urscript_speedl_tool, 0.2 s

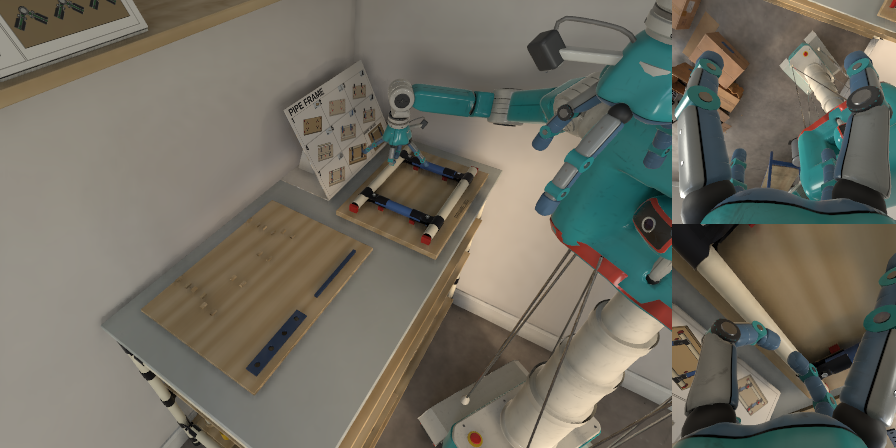R 183 716 1012, 3 100 -1, -39 0 -92, 15, tips 0 -14 111, 96 0 109, 0 14 111, -96 0 108. L 248 225 291, 0 100 0, -45 0 89, 126, tips 0 73 123, 73 0 123, 0 -73 123, -73 0 123. Base. Camera 1616, 0 70 72, 100 0 0

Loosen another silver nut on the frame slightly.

speedl(in_tool([-0.035, 0.264, 0.012, 0.01, 0.10, 1.59]), a=5) # right
rq_move(225) # right
set_thumb([0.000, 0.000, 0.000]) # right
set_index([0.000, 0.000, 0.000]) # right
set_middle([0.000, 0.000, 0.000]) # right
set_ring([0.000, 0.000, 0.000]) # right
speedl(in_tool([0.000, 0.000, 0.000, 0.00, 0.00, 0.00]), a=5) # left
rq_move(0) # left
set_thumb([0.000, 0.000, 0.000]) # left
set_index([0.000, 0.000, 0.000]) # left
set_middle([0.000, 0.000, 0.000]) # left
set_ring([0.000, 0.000, 0.000]) # left
set_base([0.000, 0.000, 0.00])
